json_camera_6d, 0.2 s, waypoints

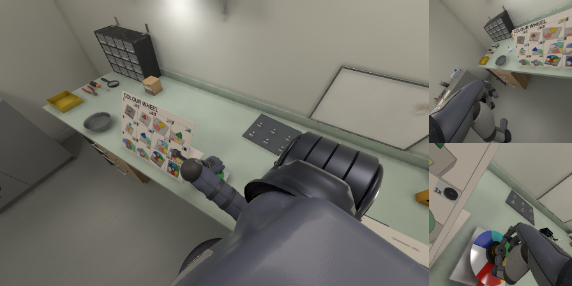R -16 130 699, 0 61 79, 62 -62 48, 13, tips 17 27 107, 17 65 108, 7 45 63, -10 42 56, -22 42 51. L -482 150 347, 0 62 79, 38 73 -57, 31, tips 16 -15 107, 16 -79 108, 6 -44 74, -10 -40 66, -21 -39 59. Head -45 52. Camera 703, 0 -62 -79
{"right": {"position": [-0.016, 0.130, 0.699], "rotation": [-0.783, -0.491, 0.381, 0.622, -0.618, 0.481], "gripper": 0.013, "thumb": [0.017, 0.027, 0.107], "index": [0.017, 0.065, 0.108], "middle": [0.007, 0.045, 0.063], "ring": [-0.010, 0.042, 0.056], "little": [-0.022, 0.042, 0.051]}, "left": {"position": [-0.482, 0.150, 0.347], "rotation": [0.926, -0.298, 0.231, 0.377, 0.729, -0.571], "gripper": 0.031, "thumb": [0.016, -0.015, 0.107], "index": [0.016, -0.079, 0.108], "middle": [0.006, -0.044, 0.074], "ring": [-0.010, -0.040, 0.066], "little": [-0.021, -0.039, 0.059]}, "head": [-0.785, 0.908]}

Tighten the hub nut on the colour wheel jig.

{"right": {"position": [-0.016, 0.131, 0.699], "rotation": [-0.783, -0.489, 0.383, 0.621, -0.618, 0.482], "gripper": 0.019, "thumb": [0.016, 0.022, 0.107], "index": [0.017, 0.071, 0.107], "middle": [0.007, 0.045, 0.064], "ring": [-0.010, 0.042, 0.057], "little": [-0.021, 0.042, 0.051]}, "left": {"position": [-0.482, 0.150, 0.347], "rotation": [0.927, -0.297, 0.230, 0.376, 0.729, -0.572], "gripper": 0.032, "thumb": [0.016, -0.015, 0.107], "index": [0.015, -0.079, 0.108], "middle": [0.006, -0.044, 0.074], "ring": [-0.010, -0.041, 0.066], "little": [-0.021, -0.039, 0.059]}, "head": [-0.784, 0.908]}
